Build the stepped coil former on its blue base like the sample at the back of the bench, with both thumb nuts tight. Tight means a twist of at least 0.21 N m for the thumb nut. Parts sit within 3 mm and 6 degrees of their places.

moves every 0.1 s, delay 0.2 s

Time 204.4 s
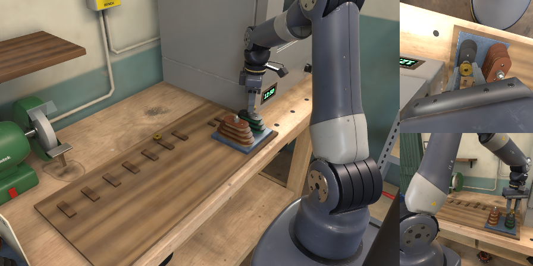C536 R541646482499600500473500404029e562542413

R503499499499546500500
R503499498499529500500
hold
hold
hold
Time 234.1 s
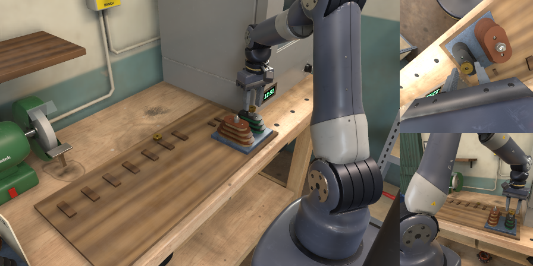C536 R542644481500600500416500445040e562541412

R480496496500481500497
R480500496500481500500
R481500496500481500500
R481500496500481500500
R481501497500481501500
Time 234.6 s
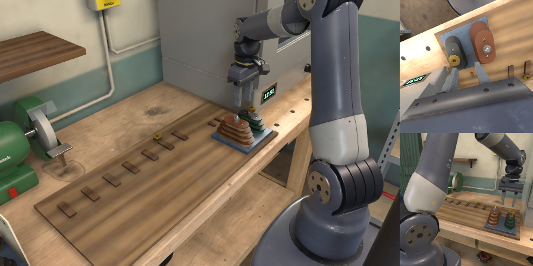C536 R533639480500600500436500424041e559541410

R482503497500480501500
R484504496500481500500
R484505495500481500500
R484505495500481500500
R484504496500481500500
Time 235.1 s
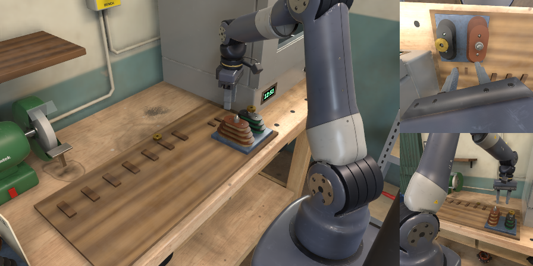C536 R523641478500600500468500405041e555542411

R485504497500481501500
R485504497500480501500
R485504496500481500500
R484504496500481500500
R484504497500481500500
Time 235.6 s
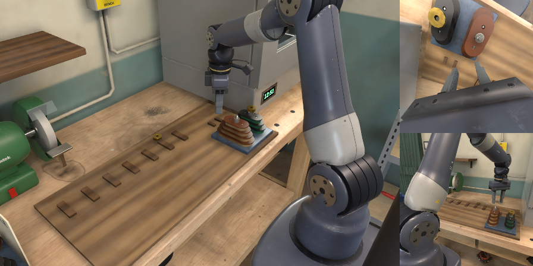C536 R514643476500600500504500400041e551543412

R484504497500481500500
R485504497500480501500
R486504497500481501500
R486503497500481500500
R485504497500481500500
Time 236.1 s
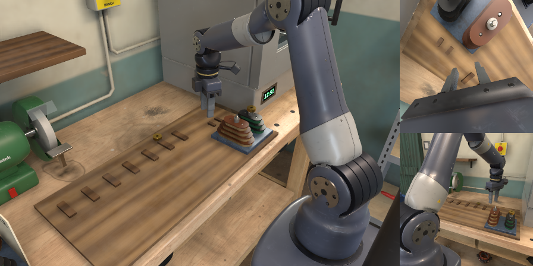C536 R505646474500600500540500408041e546546414

R485504497500481500500
R485505497500481500500
R484504497500481501500
R484504496500480501500
R485504496500481500500
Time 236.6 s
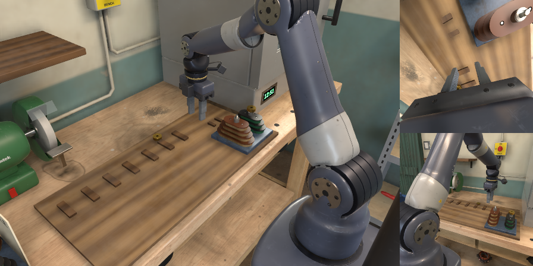C536 R497648473500600500570499429041e541548415

R485504497500481500500
R486504497500481500500
R485504496500481500500
R483504495500481501500
R483504496500481501500
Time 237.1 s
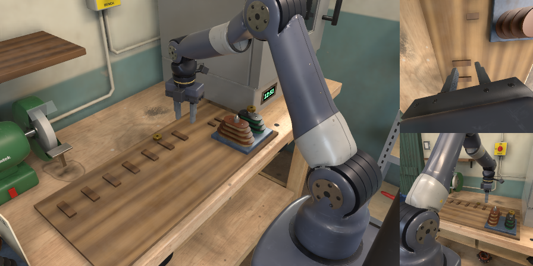C536 R488651471500600499591500459041e536551416

R483505497500481500500
R483504497501481500500
R483504497501481500500
R481505496500480501500
R481507495500480500500
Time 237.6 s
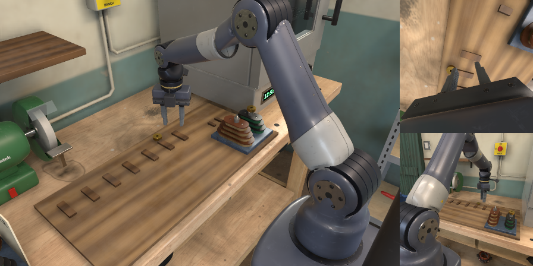C536 R478654470500600500600500494041e531555417

R480508495500481500500
R481509495500483500500
R487510497500488501500
R494510498500494501500
hold
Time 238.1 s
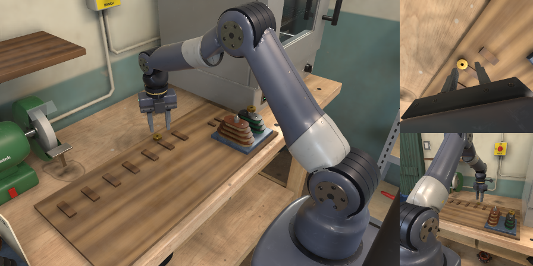C536 R467658467501600500595499530041e523561417

hold
R501500500
R501500500
hold
hold
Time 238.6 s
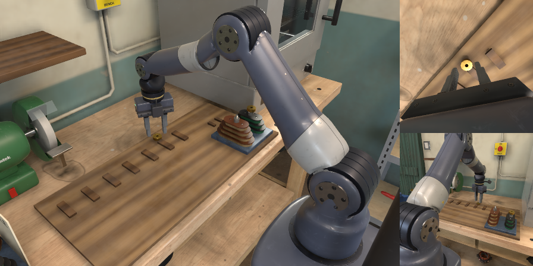C536 R465661467500600500594500535041e522562418

hold
hold
R502499500
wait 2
R501499499
hold
R501500500
R502506500
R502511500
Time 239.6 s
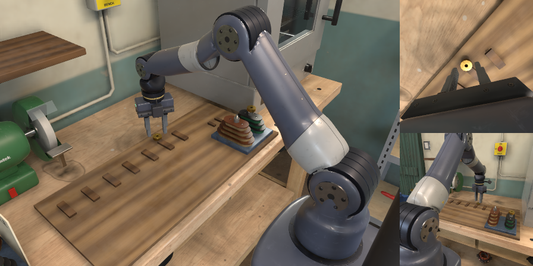C536 R465661467500600500594500535041e522562418

R501511500
R501508501
R501504500
hold
hold
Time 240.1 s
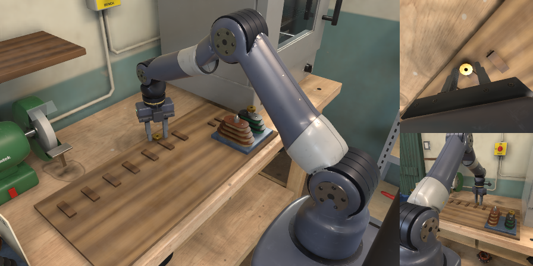C536 R465666467500600500594500535041e521564419

R501499500500500500460
hold
hold
hold
hold
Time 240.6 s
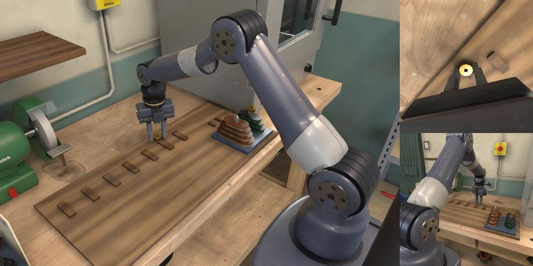C536 R465666467500600500594500535029e521564419

hold
R502492499
R504484499500499500500
R515479499500497500500
R526477499500495500500
R539477499500492500500
